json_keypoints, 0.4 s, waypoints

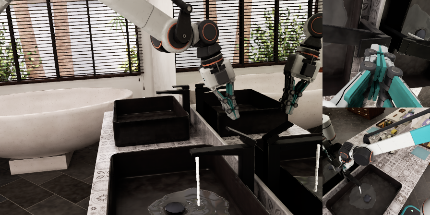R 291 -757 1158, 0 -34 -94, 1 -94 34, 0. Camera -638 -438 1424, 96 -11 -24, -13 -99 -6
{"arm": {"points": [291.1, -716.4, 1270.5, 291.0, -748.1, 1154.3, 291.1, -766.9, 1161.2]}}

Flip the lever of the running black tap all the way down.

{"arm": {"points": [291.4, -713.9, 1226.9, 291.3, -745.5, 1110.7, 291.4, -764.3, 1117.5]}}
